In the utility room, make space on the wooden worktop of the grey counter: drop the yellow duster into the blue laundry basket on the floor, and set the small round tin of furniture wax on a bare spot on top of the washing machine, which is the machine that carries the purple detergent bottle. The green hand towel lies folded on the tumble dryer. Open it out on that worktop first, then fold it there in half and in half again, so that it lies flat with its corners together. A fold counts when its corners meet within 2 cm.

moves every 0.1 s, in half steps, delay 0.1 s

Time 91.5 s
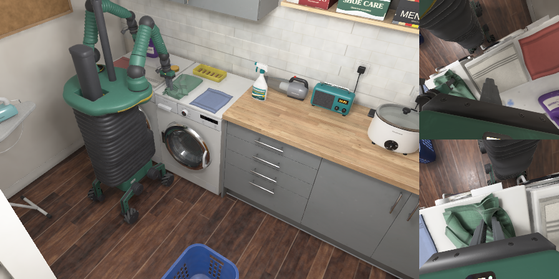C541 R436831781511599493417513555016e411694755 L380776822513599498475505597000e329672768

R499496497504500505500 L518514490501536494500
R502498497504500505500 L518514490503536492500
R502498497504500505500 L519516488503536492500
R501496498502500504500 L517514487501536494500
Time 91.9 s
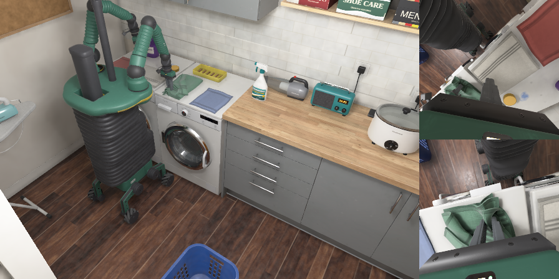C541 R437831781507600496417508555016e414693753 L384780820517598495501505600000e331673770

R499496497502500504500 L517514487501536494500
R499496497503500507500 L518514490501536494500
R501498498503500507500 L518514490503536492500
R501498498504500505500 L523520486501534491500
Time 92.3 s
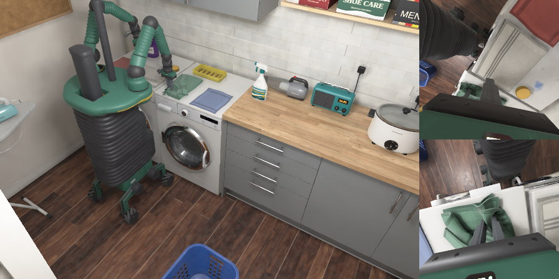C541 R437831780504600497417505555016e418693751 L388784818519598491528503596000e334674772

R499496497504500505500 L525526483500534493500
R499496497503500507500 L533532481499530490500
R502498497505500508500 L541538476497522486500
R502498497507500511500 L548546471491510480500
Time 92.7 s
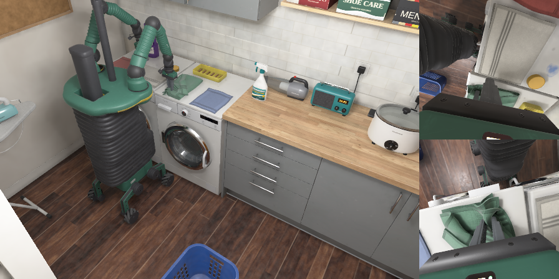C541 R437831780500600500417500555016e421692749 L394790815522596486551501586000e338677777

R500498496509500512500 L558554468486504477500
R500498496510500514500 L564562465484500476500e536538553
R501498498509500515500 L568566462485498474500e537546558
R501498498509500515500 L571568462485498474500
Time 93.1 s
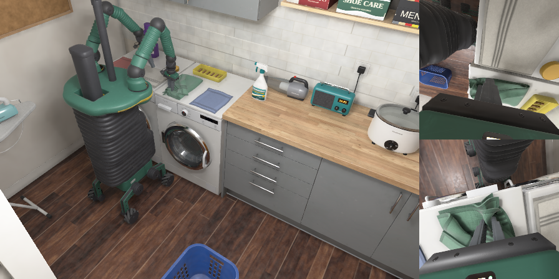C541 R438831780492600506417490555016e430693744 L406802808535590476556501583000e344683786

R502498497510500514500 L571568462485498474500
R502496497510500514500 L571568462484498473500
R499496497509500512500 L564562465484498476500
R499498497505500508500 L539536479491498485500
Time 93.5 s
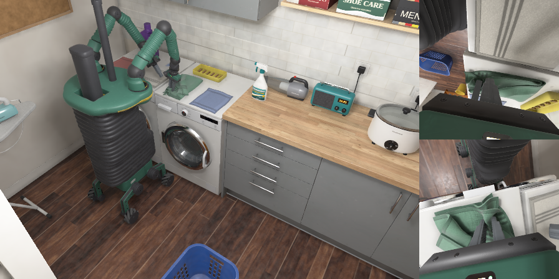C541 R438831780482598512419478554016e440694736 L421817800550579466556501583000e351697801

L512510491
hold
L497496498
hold
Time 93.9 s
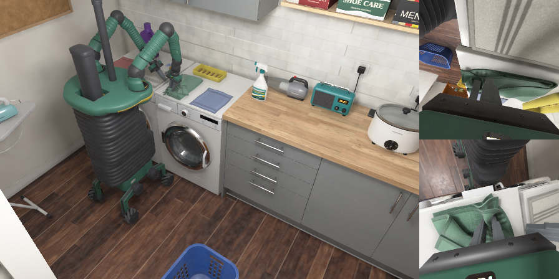C541 R439831779479597514420474554016e443695734 L427822797556574463555500583000e352704807

hold
R497498501 L499498502
L497498501
hold
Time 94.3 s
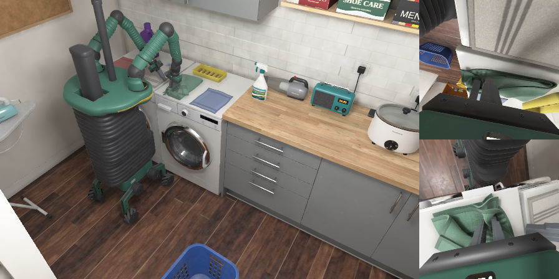C541 R438831779479597514420474554016e442695734 L427822798556574463555500584000e352704807

hold
hold
L498498468
L498496438e502492489
L498494423e502490489
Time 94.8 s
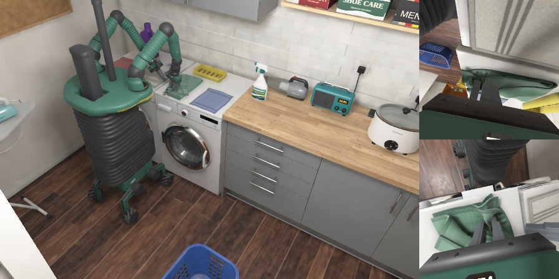C541 R438831779479597514420475554016e442695734 L427823796556574463555500584000e352704807

L498494423e501494494
L500498427e503500499
L501504434e507506500
L499514452
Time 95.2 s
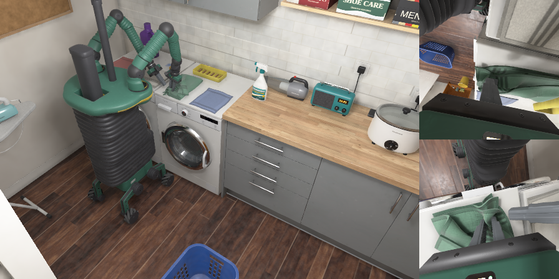C541 R438831779479597514419475554016e442695734 L427822780556575463555500584000e352702805

L499526471
L502532485e536520487
L501532494e549514467
L499526497e548510461
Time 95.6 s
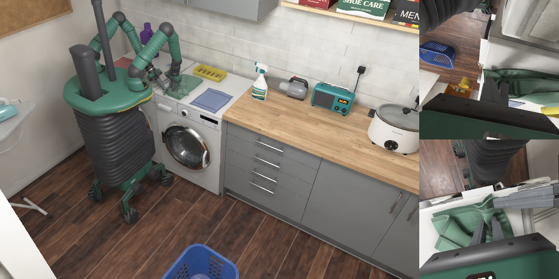C541 R438831779479597514419475554016e442695734 L427827773556574463555500584000e357706804

L498520499e539510468
L497512501e523508481
hold
L497500501
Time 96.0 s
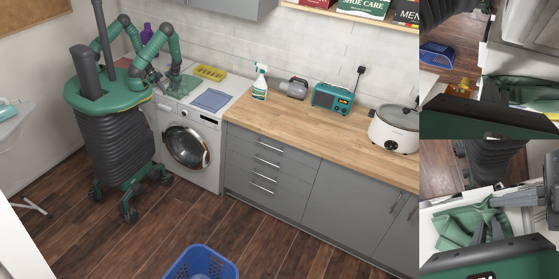C541 R438831779479597514419474554016e442695734 L428832772556574463555500583000e364707798

hold
R498498499499500502509
hold
R499498502502500501509 L497502501
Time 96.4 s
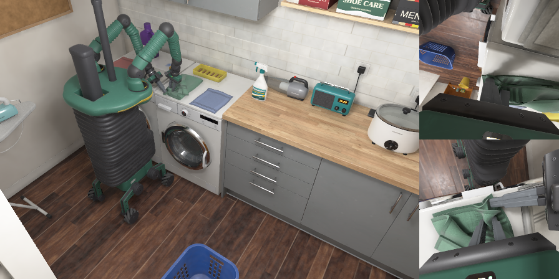C541 R438831779478597514420474554019e443696734 L428832772556574463555500584000e365707798

L497504501
R500496500 L497504501
R506488501 L497504501
R512480503
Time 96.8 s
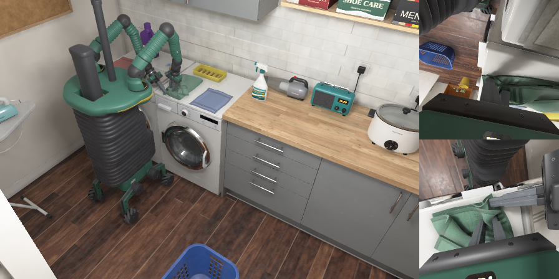C541 R439830779478596515420474553020e443696734 L428832772556574463555500584000e365707798

R517476503
R518476504
R518474504
R521474504
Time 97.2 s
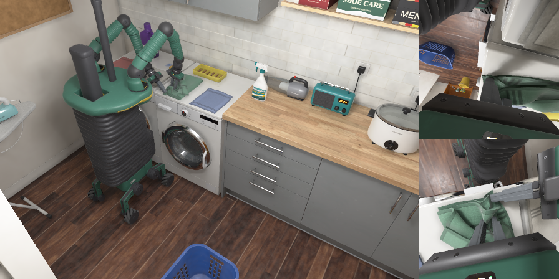C541 R442826780478596515420473553018e442694732 L428832772556574463555500584000e365707798

R521472504498500499497
R521472504498500499496
R521470504500500500500
R521470504500500500497
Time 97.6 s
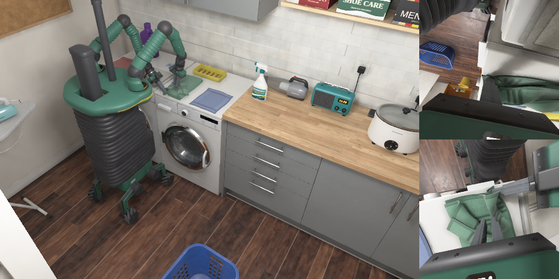C541 R447821781478597514420474554014e441692730 L428832772556574463555500584000e365707798

R513482501
R504494500500500500497
hold
R497498501500500500497
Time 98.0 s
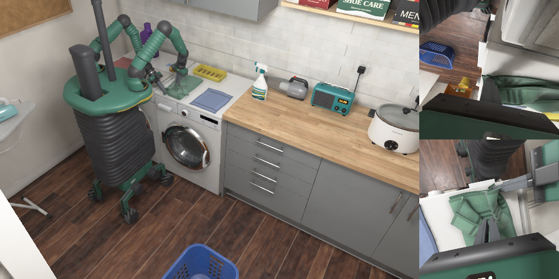C541 R450818782478597514420474554006e441691728 L428832772556574463555500584000e365707798

R498498499 L498498499500500500500
hold
hold
hold
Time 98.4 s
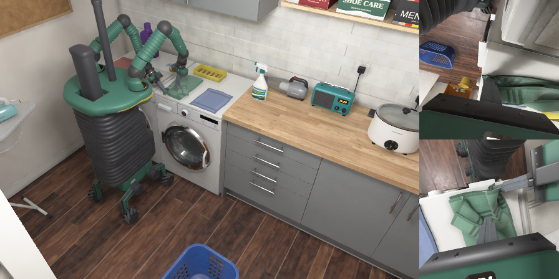C541 R450818782478597514420474554000e441691728 L428832772556574463555500584000e365707798

hold
R489498498499500497540 L498500499499500497500e509504494
R482498496499500497540 L498500499498500496500e516506486
R477500495499500497540 L497500501496500495500e517508484
R477500495498500496540 L498502499496500495500e518510486
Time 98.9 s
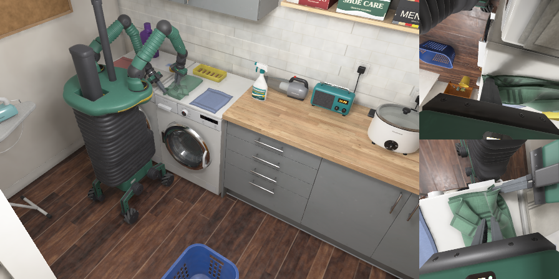C541 R448818781479597514419475554019e440690729 L428832772557573462555500583000e366707796

R477500495498500496533 L498502499496500495500e519510484
R477500495 L497502501498500496500e518508483
R479504496498500499500 L498502499498500496500e517512484
R483508497498500496500 L498504499496500495500e517514487
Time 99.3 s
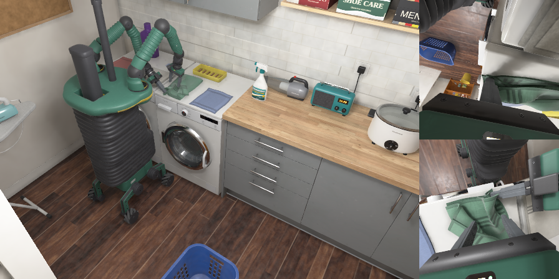C541 R444819780481597513419477554066e437688730 L428832773560569460555500583000e369709792

R488514497 L498504499498500496500e514510490
R489522498 Le509508494
R492528497 L498504499500500500500
R497532498
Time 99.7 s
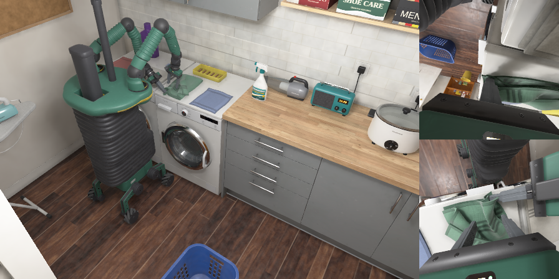C541 R441822780483598512419479554066e436689732 L427832773562567459555500583000e372710790

R498536499
R500534500 L496504500
R500520500 L490504505e504504498
R498506499 L482504510e505504496
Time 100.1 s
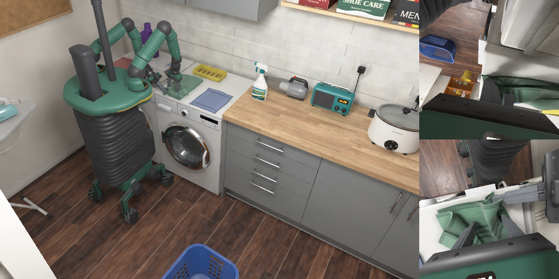C541 R441830780483598512419479554066e440694736 L427832773562567459555500583000e372710790

L475504513e505502496
L473504514e505502496
L474504515e505504496
L475504513e505504496
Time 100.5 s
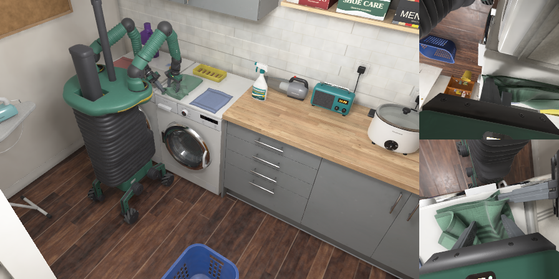C541 R441831779483598512419479554066e440695736 L424832775562566459555500583000e373710789

L483504508e504504498
hold
hold
R496496500498500496512
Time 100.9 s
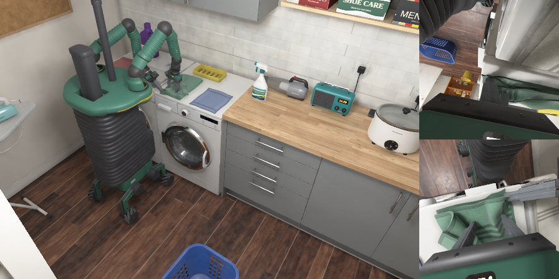C541 R441831779483598512419479554066e440695737 L421832777562566459555500583000e373710788

R491494499495500492500
R488494500494500491500
R489492498494500491500
R487494494492500490500
